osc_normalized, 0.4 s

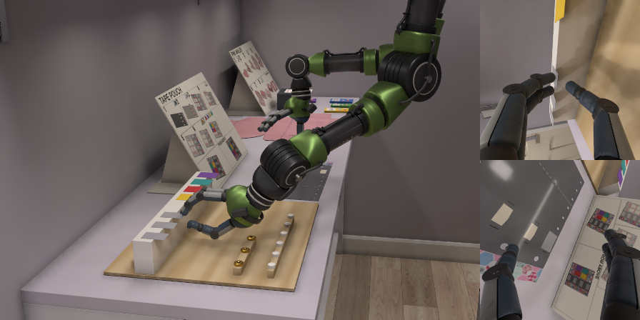R 526 -43 85, 24 65 -72, 48 56 67, 126, tips 0 -75 145, 12 74 147, -12 74 147. L 504 553 78, 95 18 -26, -25 -5 -97, 16, tips 0 17 145, 12 -16 147, -12 -16 147. Base. Camera -81 1583 562, 40 -87 -29, -91 -41 -3

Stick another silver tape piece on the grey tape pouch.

[0.003, -0.003, 0.001, 0.000, 0.000, 0.000, -1.00, 0.000, 0.000, 0.000, 0.000, 0.000, 0.000, 0.000, 0.000, 0.000, 0.066, 0.012, -0.001, 0.000, 0.000, 0.000, 0.99, 0.000, -0.037, 0.000, 0.000, 0.042, 0.001, 0.000, 0.035, 0.001, 0.000, 0.000, 0.000]
